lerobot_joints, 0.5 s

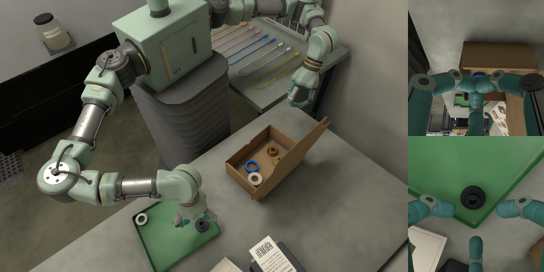R joints 84 58 -96 110 -126 96 120, 452 -310 89, 0 0 -100, 11 99 0, 51, tips 0 -34 134, 29 17 134, -29 17 135. L joints 65 61 -65 115 -108 90 52, 430 220 149, 0 -47 -88, 87 44 -23, 0, tips 0 7 132, 6 -3 133, -5 -3 133. Torso joints 360. Base. Camera 719 -405 869, -49 34 -80, 68 72 -12
{"right_j1.pos": 84.0, "right_j2.pos": 57.7, "right_j3.pos": -96.4, "right_j4.pos": 109.5, "right_j5.pos": -126.0, "right_j6.pos": 96.1, "right_j7.pos": 119.9, "right_grip.pos": 36, "right_thumb_x.pos": 0.0, "right_thumb_y.pos": -33.5, "right_thumb_z.pos": 134.4, "right_index_x.pos": 29.1, "right_index_y.pos": 16.8, "right_index_z.pos": 134.2, "right_middle_x.pos": -29.0, "right_middle_y.pos": 16.7, "right_middle_z.pos": 134.6, "left_j1.pos": 64.7, "left_j2.pos": 61.4, "left_j3.pos": -65.2, "left_j4.pos": 114.7, "left_j5.pos": -108.4, "left_j6.pos": 89.6, "left_j7.pos": 52.2, "left_grip.pos": 0, "left_thumb_x.pos": 0.0, "left_thumb_y.pos": 6.8, "left_thumb_z.pos": 132.2, "left_index_x.pos": 5.5, "left_index_y.pos": -2.7, "left_index_z.pos": 133.0, "left_middle_x.pos": -5.0, "left_middle_y.pos": -2.7, "left_middle_z.pos": 132.8, "t1.pos": 360.5, "forward.pos": 0.0, "left.pos": 0.0, "turn_left.pos": 0.0}

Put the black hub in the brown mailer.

{"right_j1.pos": 81.2, "right_j2.pos": 56.5, "right_j3.pos": -96.5, "right_j4.pos": 107.0, "right_j5.pos": -126.8, "right_j6.pos": 93.5, "right_j7.pos": 120.1, "right_grip.pos": 42, "right_thumb_x.pos": 0.0, "right_thumb_y.pos": -37.0, "right_thumb_z.pos": 138.9, "right_index_x.pos": 33.1, "right_index_y.pos": 18.8, "right_index_z.pos": 139.2, "right_middle_x.pos": -33.0, "right_middle_y.pos": 18.7, "right_middle_z.pos": 139.6, "left_j1.pos": 64.7, "left_j2.pos": 61.3, "left_j3.pos": -65.2, "left_j4.pos": 114.6, "left_j5.pos": -108.4, "left_j6.pos": 89.6, "left_j7.pos": 52.2, "left_grip.pos": 0, "left_thumb_x.pos": 0.0, "left_thumb_y.pos": -2.3, "left_thumb_z.pos": 125.2, "left_index_x.pos": -7.6, "left_index_y.pos": 4.3, "left_index_z.pos": 122.0, "left_middle_x.pos": 9.0, "left_middle_y.pos": 5.3, "left_middle_z.pos": 121.7, "t1.pos": 360.5, "forward.pos": 0.1, "left.pos": 0.0, "turn_left.pos": 0.0}
